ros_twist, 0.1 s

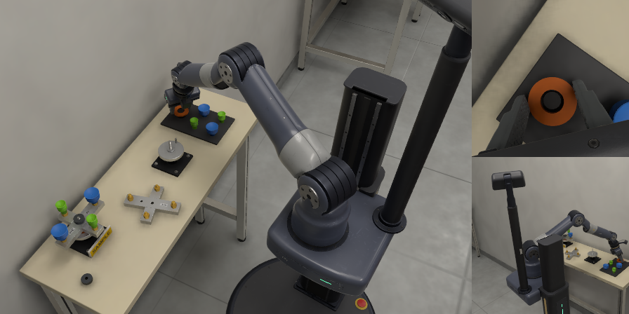R -171 -646 891, -19 -32 -93, -86 52 0, 52. Base. Camera 801 222 2062, -56 -37 -74, -55 84 0

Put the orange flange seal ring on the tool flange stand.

twist: {linear: {x: 0.098, y: 0.062, z: 0.083}, angular: {x: 0.01, y: -0.01, z: -0.09}}
gripper: {position: 0.046}
cmd_vel: {linear: {x: 0.000, y: 0.000}, angular: {z: 0.00}}
